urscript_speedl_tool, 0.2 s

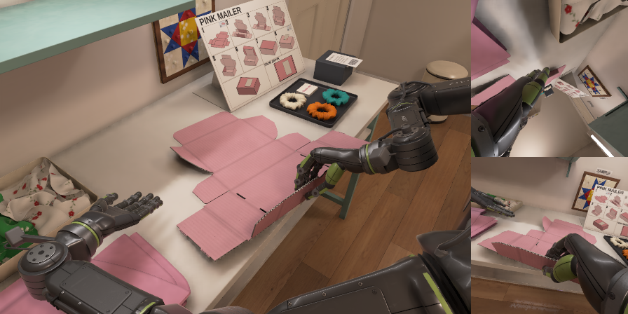R 150 516 512, -48 86 -16, -63 -21 75, 9, tips 15 35 124, 21 59 125, 4 58 125, -12 58 122, -27 59 110. L -211 444 491, 28 -48 83, -20 -87 -44, 29, tips 55 -104 74, 27 -143 97, 4 -153 102, -18 -145 97, -39 -121 88. Base. Camera 596, 0 64 77, 100 0 0

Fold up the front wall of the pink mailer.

speedl(in_tool([0.000, 0.000, 0.000, 0.00, 0.00, 0.00]), a=5) # right
rq_move(253) # right
set_thumb([0.000, 0.012, 0.000]) # right
set_index([0.000, -0.013, 0.000]) # right
set_middle([0.000, -0.015, 0.000]) # right
set_ring([0.000, -0.015, 0.000]) # right
set_little([0.000, -0.017, 0.000]) # right
speedl(in_tool([0.000, 0.000, 0.000, 0.00, 0.00, 0.00]), a=5) # left
rq_move(178) # left
set_thumb([0.000, 0.000, 0.000]) # left
set_index([0.000, 0.000, 0.000]) # left
set_middle([0.000, 0.000, 0.000]) # left
set_ring([0.000, 0.000, 0.000]) # left
set_little([0.000, 0.000, 0.000]) # left
set_base([0.000, 0.000, 0.00])
